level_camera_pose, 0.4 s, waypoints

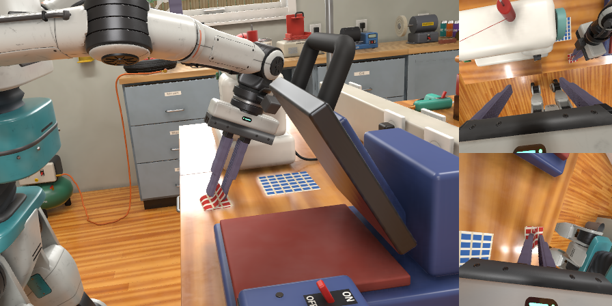R -52 322 806, -41 91 -9, -88 -42 -20, 14. L -115 61 1027, 0 100 0, 11 0 -99, 128. Camera 348, -3 29 96, 100 9 0
R487580452459591491412458480014 L471515507500600500511500401128

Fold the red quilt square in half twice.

R489576452471595493407470479020
